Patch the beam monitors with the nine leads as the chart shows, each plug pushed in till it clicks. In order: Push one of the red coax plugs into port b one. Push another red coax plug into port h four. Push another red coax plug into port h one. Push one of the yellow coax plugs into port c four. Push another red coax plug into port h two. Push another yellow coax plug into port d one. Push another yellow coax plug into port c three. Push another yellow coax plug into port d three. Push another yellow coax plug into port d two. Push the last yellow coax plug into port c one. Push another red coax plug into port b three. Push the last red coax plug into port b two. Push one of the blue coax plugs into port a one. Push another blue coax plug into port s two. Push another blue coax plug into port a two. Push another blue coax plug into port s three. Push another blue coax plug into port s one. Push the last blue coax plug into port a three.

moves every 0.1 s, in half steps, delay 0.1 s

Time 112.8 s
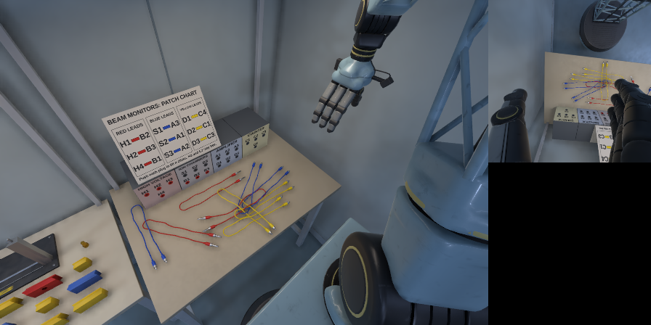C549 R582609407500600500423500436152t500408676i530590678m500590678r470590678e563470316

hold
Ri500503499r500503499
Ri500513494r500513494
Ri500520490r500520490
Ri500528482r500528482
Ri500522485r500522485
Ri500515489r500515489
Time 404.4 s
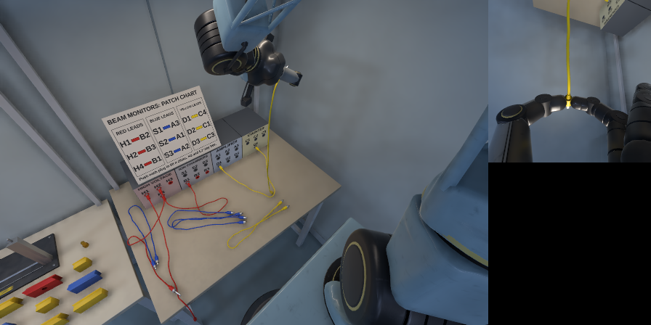C549 R528577403551554567421497562006t500482658i530619662m500512660r470626656e553463294

R516536513497490503500
R520538514497490503500
R521538513497490503500
R523542514499488504500
R537560525496482507500
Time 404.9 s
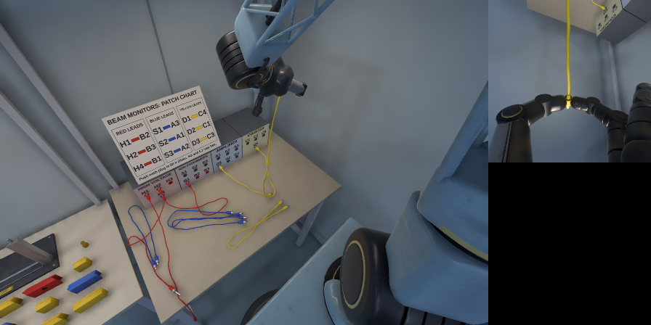C549 R533588407542557571416496554006t500482658i530619662m500512660r470626656e555464299

R555584538494476509500e541514549
R564592541492472509500e557520562
R562590539492470509500
R555584538493468507500
R551586539493468507500
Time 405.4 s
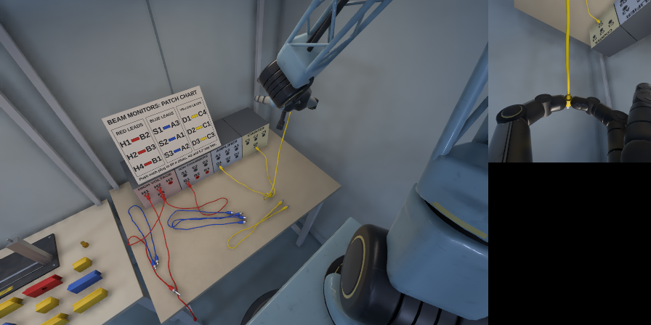C549 R546607416524563574407494536006t500482658i530619662m500512660r470626656e569469314

R551588548493470507500e608552579
R553588555493470507500e622566579
R550588558493468507500e621572571
R544586561492466506500
R540586562492468506500
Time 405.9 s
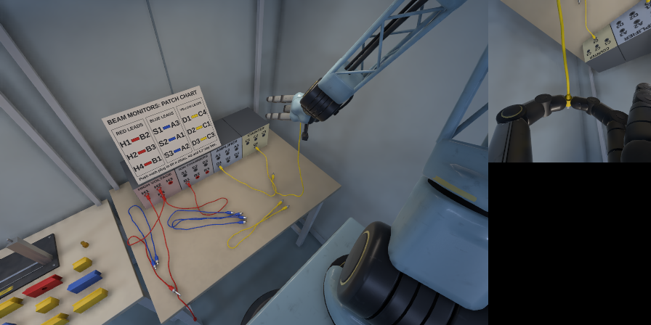C549 R557630429501569573401490511006t500482658i530619662m500512660r470626656e595485333

R537586565492468506500
R537588565493468504500e589592558
R531592565494468503500e584598558
R520594565494470503500e571604559
R512598565494470503500e555606561
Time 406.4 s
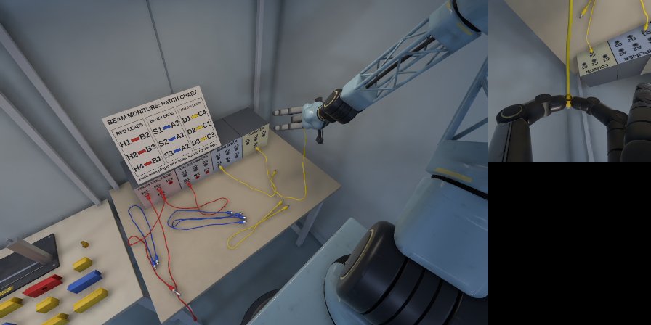C549 R565653444480574565402487484006t500482658i530619662m500511660r470626656e616508348

R502598561493472501500e537602562
R489598554494474500500e530606561
R476598550496474501500e529612556
R466602545499474501500e527620552
R456604544500476500500e523628551
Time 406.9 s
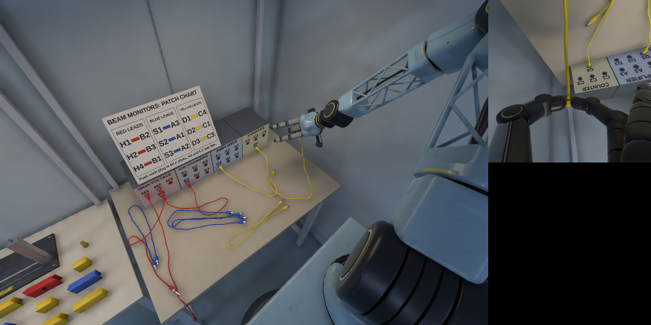C549 R563678458465576554409485462006t500482658i530619662m500511660r470626656e625536363

R446602543500476500500
R441600546500478500500
R438598551501480501500
R437590558503484500500
R440568564501490499500
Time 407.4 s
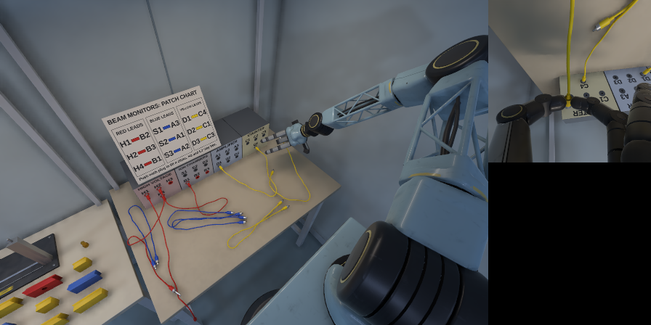C549 R549704470454577545418484444006t500482658i530619662m500511660r470626656e624569375

R447542565501494499500
R456522555
R472512540
hold
R496500504
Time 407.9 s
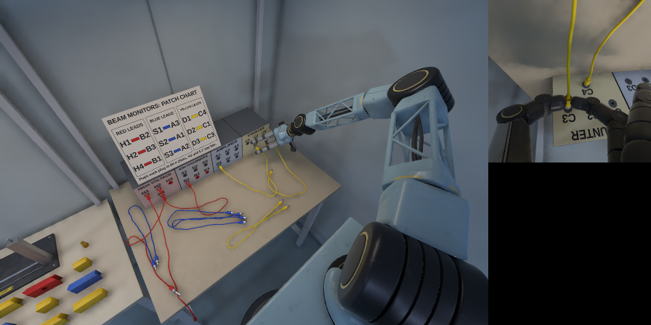C549 R538713483453577543421485441006t500482658i530619662m500511660r470626656e615581381

hold
R500498500
hold
hold
hold
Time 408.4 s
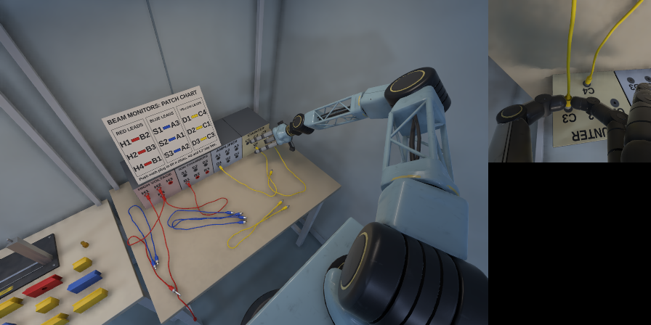C549 R538713484453577544421485441006t500482658i530619662m500511660r470626656e615581381

hold
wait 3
R499500501
R494502503
R492504506
R489502506
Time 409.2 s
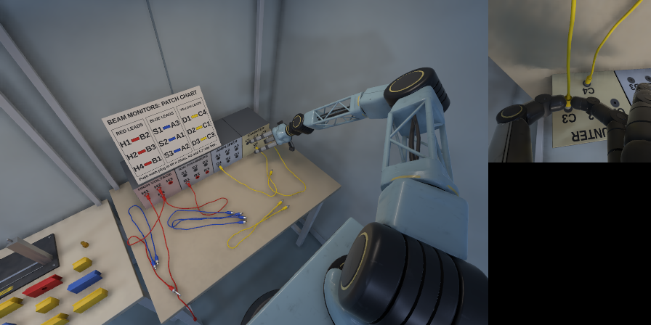C549 R537713484453577544421485441006t500482658i530619662m500511660r470626656e614581382

R490502507
R489502506
R492504506
R494500506
R496500507
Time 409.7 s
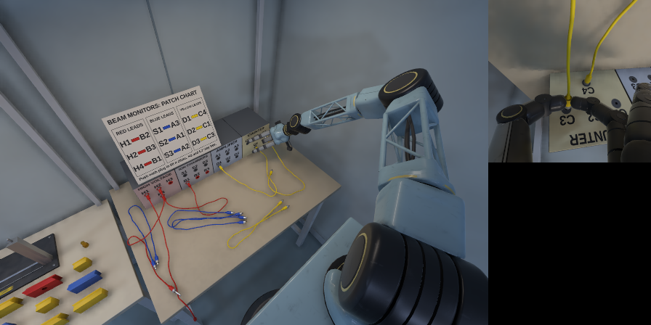C549 R535714486453577544421485441006t500482658i530619662m500511660r470626656e612582383

R494498509
R493500510
R493498510
R494498506
R494494503
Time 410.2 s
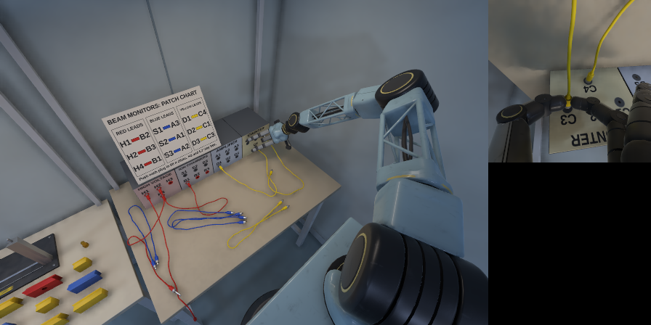C549 R534714488453577544421485441006t500482658i530619662m500511660r470626656e611583384

R494492503
R494490506
R493490507
R492488506
R490492507
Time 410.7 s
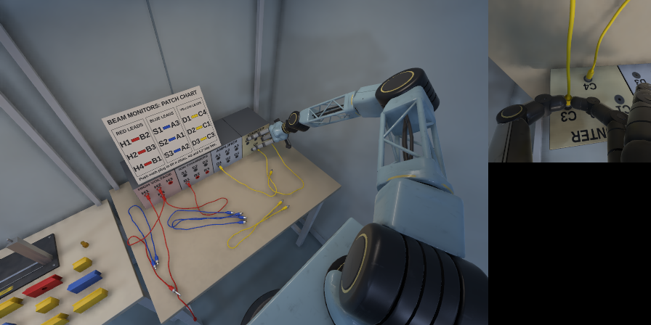C549 R534712488453577544420485441006t500482658i530619662m500511660r470626656e610582384

R489492509
R486496511
R485498513
R483500511
R483498511i500504496r500505495
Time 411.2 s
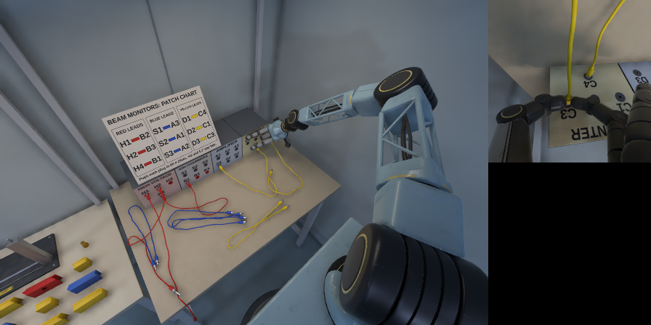C549 R533711490453577544421485441006t500482658i530619662m500511660r470626655e609582384

R482498513
R480498514r500505495
R480498514
R499500501500500500500
hold
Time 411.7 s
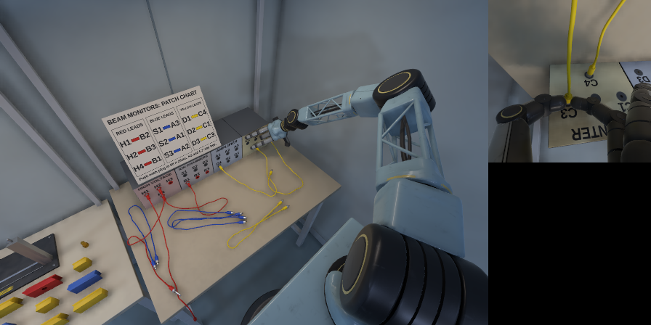C549 R532711491453576544422486440006t500482658i530618663m500511660r470631650e609584384

Rr500495505
Rr500494506
R499502499r500492508
Rr500490510
Rt500515491i500505496m500477484r500489510
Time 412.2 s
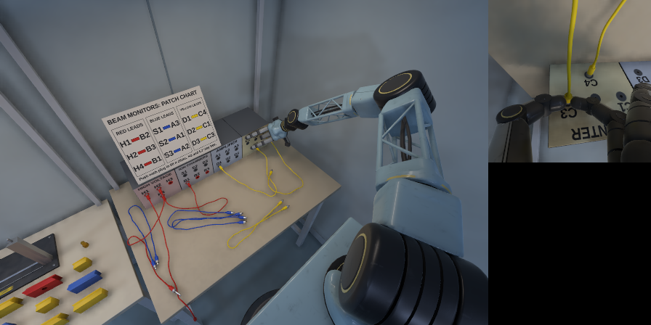C549 R532711491452576544422486439006t500482658i530618663m500511660r470630652e610584384

Rt500507496i500502498m500489494r500496504
Rt500500499i500499500m500500499r500500501
Rt500499500i500498501m500501500
Ri500496503m500502500r500502498
Rt500498500i500498502r500502498
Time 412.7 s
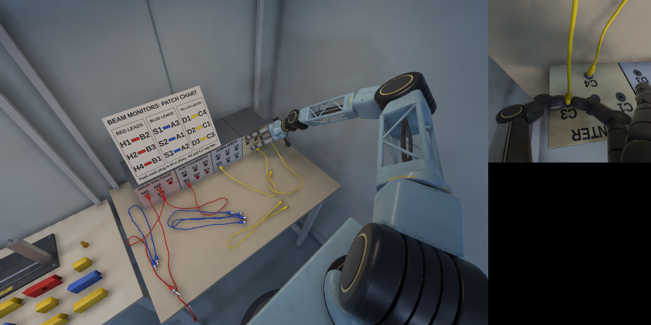C549 R532712490452576544422485440008t500481658i530616664m500512661r470629653e610584384

Rt500497500m500503500
R497500500t500494500m500506500
R496500499t500493500i500506495m500510500
Rt500495499i500508494m500508499r500499501
R497500500t500498499r500499501
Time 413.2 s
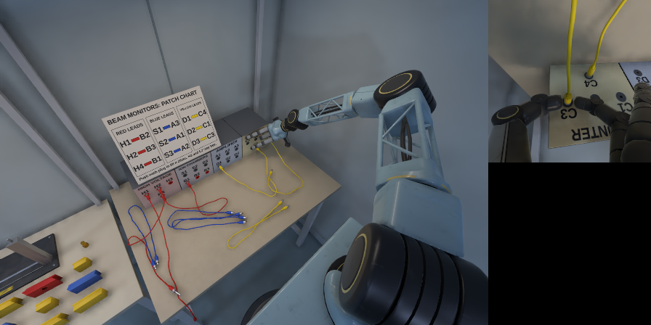C549 R532712490452576544421485440024t500475658i530622659m500521660r470629653e610584384

Ri500504496r500498502
Rt500501500m500501500r500498502
Ri500504497r500498502
Ri500503497r500498502
Ri500505496r500497502
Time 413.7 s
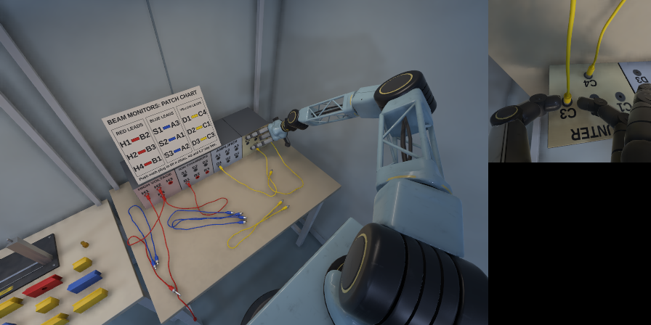C549 R532711490452576543422485440024t500475658i530623659m500522660r470628654e610584384

Ri500502498r500497503
R506496491r500497503
R517490477r500497503
R531472455r500495504
R542452432499500499500r500498501
